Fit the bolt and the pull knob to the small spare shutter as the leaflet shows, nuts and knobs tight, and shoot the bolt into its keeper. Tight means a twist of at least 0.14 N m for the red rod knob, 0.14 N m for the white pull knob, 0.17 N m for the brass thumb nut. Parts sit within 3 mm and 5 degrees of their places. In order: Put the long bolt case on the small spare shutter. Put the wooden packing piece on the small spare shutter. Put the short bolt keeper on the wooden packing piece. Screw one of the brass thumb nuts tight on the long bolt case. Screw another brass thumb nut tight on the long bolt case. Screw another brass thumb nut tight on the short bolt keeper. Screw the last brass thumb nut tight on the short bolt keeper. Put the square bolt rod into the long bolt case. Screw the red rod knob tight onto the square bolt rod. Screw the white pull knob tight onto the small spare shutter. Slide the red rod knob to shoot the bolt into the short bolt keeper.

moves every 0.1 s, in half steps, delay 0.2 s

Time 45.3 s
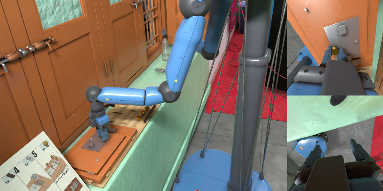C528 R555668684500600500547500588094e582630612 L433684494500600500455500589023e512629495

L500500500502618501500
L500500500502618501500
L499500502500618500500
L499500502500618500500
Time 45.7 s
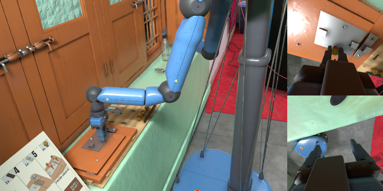C528 R555668684500600500547500588094e582630612 L433684494500600500542500591023e512629495

L499498502500618500500
L499498502502618501500
L499498502502618501500
L500500500500618500500
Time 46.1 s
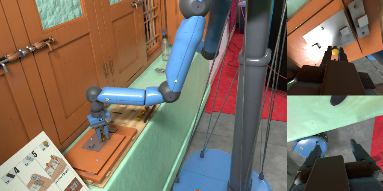C528 R555668684500600500547500588094e582630612 L433684494500600500597500524023e512629495

L500500500500618500500
L500500500500616500500
L500500500500608500500
L500500500500568500500
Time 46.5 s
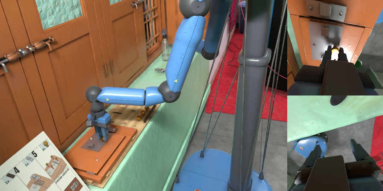C528 R555668684500600500547500588094e582630612 L432684494500600500579500439023e512629495

L502500501500524500500
hold
hold
L500500500500500500515
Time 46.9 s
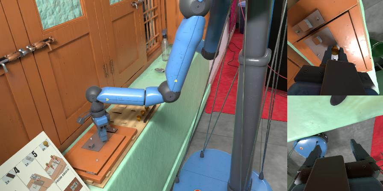C528 R555668684500600500547500588094e582630612 L432684494500600500548500412023e512629495

L500500500500500500507
hold
hold
hold
hold
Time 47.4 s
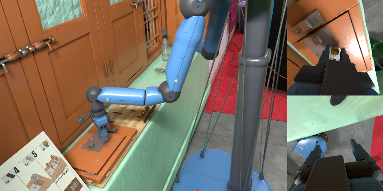C528 R555668684500600500547500588094e582630612 L432684494500600500548500412034e512629495

L500498500500492500500
L502498501500450500500
L502500501500406500500
L500500500500386500500
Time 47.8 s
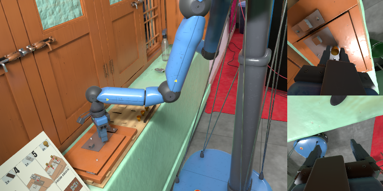C528 R555668684500600500547500588094e582630612 L432684494500600500554500416030e512629495

L500498500500382500500
L500498500500382500500
L502500501500384500500
L500500500500382500500
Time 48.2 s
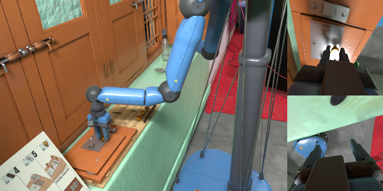C528 R555668684500600500547500588094e582630612 L433684494500600500599500486030e512629495

L500500500500382500500
L500498500500384500500
L500500500500384500500
L500500500500382500500
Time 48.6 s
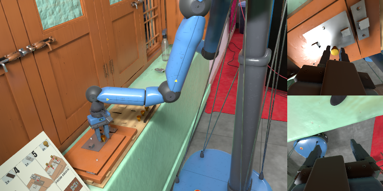C528 R555668684500600500547500588094e582630612 L433684494500600500573500568030e512629495

L500500500500382500500
L500498500500382500500
L500498500500382500500
L500500500500384500500
